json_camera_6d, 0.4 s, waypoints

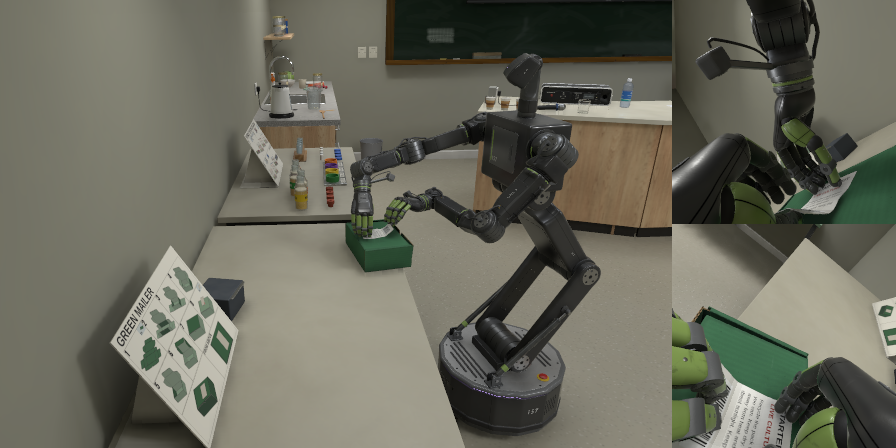R 112 26 1826, 4 92 39, -3 40 -92, 29, tips 15 24 125, 21 68 125, 4 67 124, -12 70 122, -27 72 110. L 192 -8 1855, -58 78 -24, 48 56 67, 13, tips 15 -33 125, 21 -62 125, 4 -61 125, -12 -62 122, -28 -64 109. Base. Camera 1610, -1 -93 -38
{"right": {"position": [0.112, 0.026, 1.826], "rotation": [0.999, -0.028, -0.043, -0.028, 0.395, -0.918], "gripper": 0.029, "thumb": [0.015, 0.024, 0.125], "index": [0.021, 0.068, 0.125], "middle": [0.004, 0.067, 0.124], "ring": [-0.012, 0.070, 0.122], "little": [-0.027, 0.072, 0.110]}, "left": {"position": [0.192, -0.008, 1.855], "rotation": [-0.656, -0.278, 0.702, 0.479, 0.565, 0.672], "gripper": 0.013, "thumb": [0.015, -0.033, 0.125], "index": [0.021, -0.062, 0.125], "middle": [0.004, -0.061, 0.125], "ring": [-0.012, -0.062, 0.122], "little": [-0.028, -0.064, 0.109]}, "base": [0.000, 0.000, 0.000]}

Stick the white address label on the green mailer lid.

{"right": {"position": [0.119, 0.020, 1.829], "rotation": [0.998, -0.038, -0.047, -0.028, 0.409, -0.912], "gripper": 0.031, "thumb": [0.015, 0.025, 0.124], "index": [0.021, 0.070, 0.126], "middle": [0.004, 0.073, 0.127], "ring": [-0.012, 0.070, 0.122], "little": [-0.027, 0.071, 0.110]}, "left": {"position": [0.191, -0.007, 1.854], "rotation": [-0.657, -0.277, 0.702, 0.479, 0.565, 0.672], "gripper": 0.014, "thumb": [0.015, -0.032, 0.124], "index": [0.021, -0.062, 0.125], "middle": [0.004, -0.062, 0.126], "ring": [-0.012, -0.062, 0.122], "little": [-0.028, -0.064, 0.109]}, "base": [0.000, 0.000, 0.000]}
